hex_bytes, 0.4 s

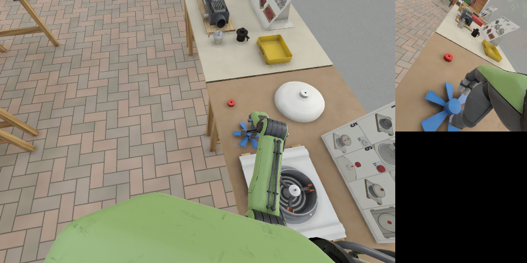R 228 714 376, 0 100 0, 12 0 99, 51, tips 15 14 124, 24 80 126, 6 80 125, -10 41 66. Base. Camera 767, 0 89 46, 100 0 0

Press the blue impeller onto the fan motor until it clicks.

7F67F08E38027F58247A58017E98018008067F380680C80080080280C800800800
